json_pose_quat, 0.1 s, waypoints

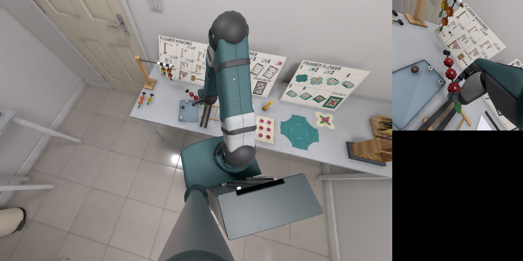R 506 14 131, 5 5 -100, 100 -7 5, 16, tips 15 25 124, 15 68 125, 6 44 63. Base. Camera -5 161 915, 35 -8 -93, -22 -97 0
{"arm": {"position": [0.506, 0.014, 0.131], "rotation": [0.001, 0.731, 0.682, 0.035], "gripper": 0.016, "thumb": [0.015, 0.025, 0.124], "index": [0.015, 0.068, 0.125], "middle": [0.006, 0.044, 0.063]}, "base": [0.000, 0.000, 0.000]}

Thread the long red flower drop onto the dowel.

{"arm": {"position": [0.529, 0.125, 0.109], "rotation": [-0.004, 0.650, 0.759, 0.038], "gripper": 0.001, "thumb": [0.016, 0.035, 0.122], "index": [0.016, 0.058, 0.123]}, "base": [0.000, 0.000, -0.001]}
